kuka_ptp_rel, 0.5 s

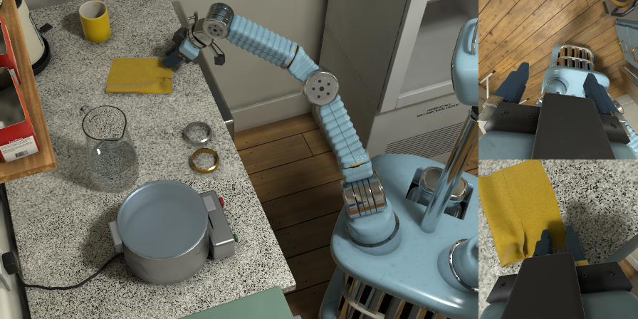R joints -31 -26 -82 46 -39 72 -2, 23 -831 919, 15 -63 -77, -97 -23 0, 26. L joints -23 12 2 61 -20 114 18, 424 202 950, 0 0 -100, 0 -100 0, 94. Torso joints 249. Camera 1184 -88 2334, -53 -24 -81, -43 91 1

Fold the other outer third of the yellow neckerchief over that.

R: PTP_REL {A1 0.48, A2 0.13, A3 0.20, A4 1.15, A5 0.07, A6 -0.60, A7 0.34}
R: GRIP(20.3)
L: PTP_REL {A1 -0.07, A2 0.07, A3 0.03, A4 -0.10, A5 -0.04, A6 0.07, A7 0.07}
